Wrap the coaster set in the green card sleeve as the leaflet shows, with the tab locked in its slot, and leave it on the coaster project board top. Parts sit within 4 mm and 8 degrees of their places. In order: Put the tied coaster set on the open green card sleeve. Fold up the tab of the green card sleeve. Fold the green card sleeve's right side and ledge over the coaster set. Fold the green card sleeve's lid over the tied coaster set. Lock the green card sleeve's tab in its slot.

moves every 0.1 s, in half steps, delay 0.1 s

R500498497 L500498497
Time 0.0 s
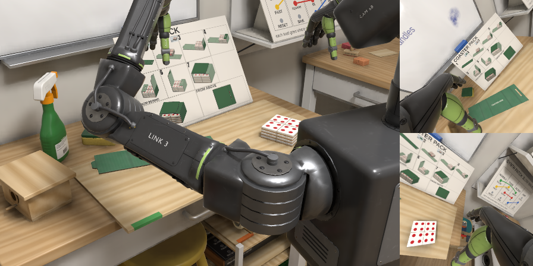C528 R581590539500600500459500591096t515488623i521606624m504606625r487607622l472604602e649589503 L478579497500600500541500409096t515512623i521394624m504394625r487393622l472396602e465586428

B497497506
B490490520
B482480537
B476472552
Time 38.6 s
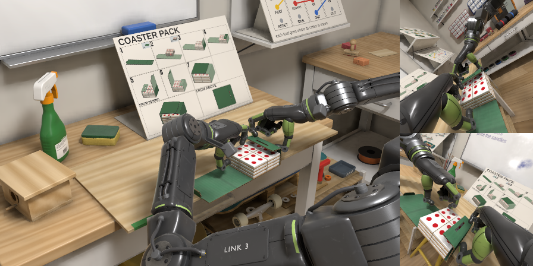C528 R543641501461592496417467545030t516515607i516578607m506544574r490540566l479539560e656598510 L523640484525590535446543427031t515484608i515418608m506457574r490460566l478461560e493632381

Ri499501501 L492492470504464502500i500502500
L492494470506464501500
L493492468506464501500
L494492469504464502500t500501500
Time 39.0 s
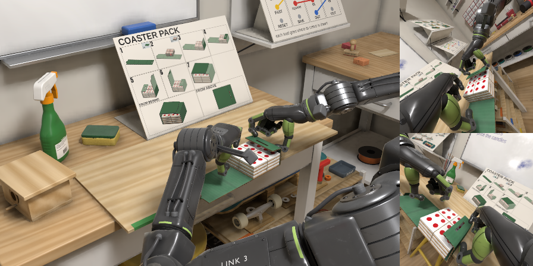C528 R543641501461592496417467545030t516515607i516578607m506544574r490540566l479539560e656598510 L520638478513589543467545417030t515484607i516421608m506457574r490460566l478461560e491631368

L492492470504462502500
L492494470503462500500
Ri499502502 L492492470504462499500
L492492470504464502500
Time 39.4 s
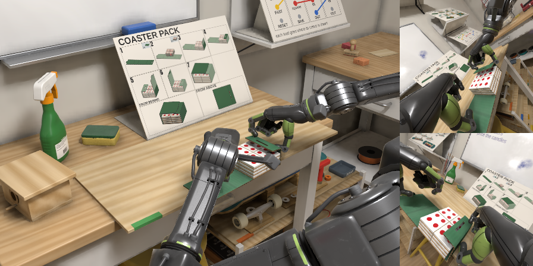C528 R543641501461592496417467545031t516515607i516578607m506544574r490540566l479539560e656598510 L518637471499588548491548413031t515484607i516421608m506457574r490460566l478461560e492635361

L494494472504464502500
L492494473504462502500
Ri499501501 L492496473504462502500
L490498475504464499500
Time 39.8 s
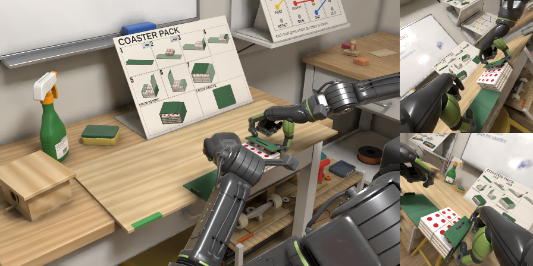C528 R543641501461592496417467545031t516515607i516579608m506544574r490540566l479539560e656598510 L516635465485586549515551415031t515485607i516421608m506457574r490460566l478461560e497641359

L489506476506464495500
L487514477510464493500
L487518480511466491500
L487518480511466491500
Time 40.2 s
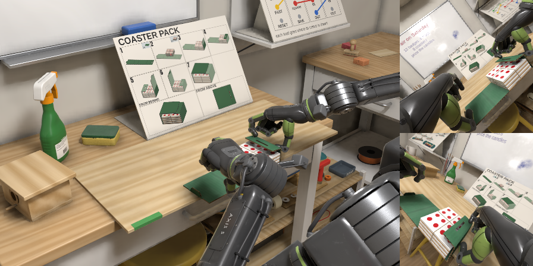C528 R543641501461592496417467545031t516515607i516579608m506544574r490540566l479539560e656598510 L513636459475584548538554425031t515485607i516421608m506457574r490460566l478461560e503648359

L487518480510466493500
L487518480510466493500
L486518478511466491500
L486520478511464491500
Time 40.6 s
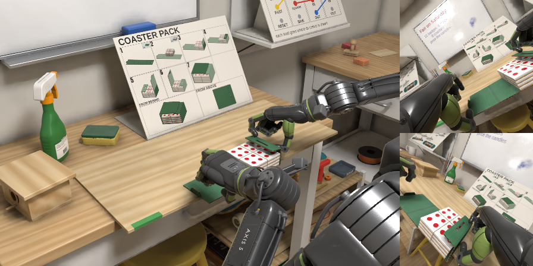C528 R543641501461592496417467545031t516515607i516579608m506544574r490540566l479539560e656598510 L510640455468582548559557443031t515485607i516421608m506457574r490460566l478461560e511656359

L485534484512464493500e540528497
L487546490513468497500
Ri499501501 L491546495510476500500
L496536498508484501500
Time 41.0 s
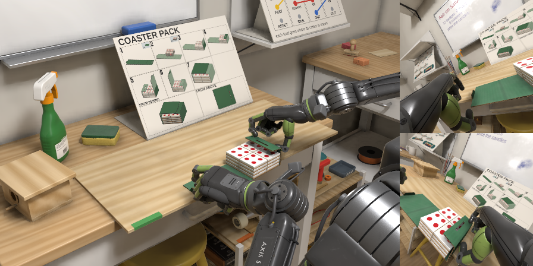C528 R543641501461592496417467545031t516515607i516579608m506544574r490540566l479539560e656598510 L506647451460579547574558466031t515485607i516421608m506457574r490460566l478461560e520662357

L497520500504490502500
hold
hold
hold
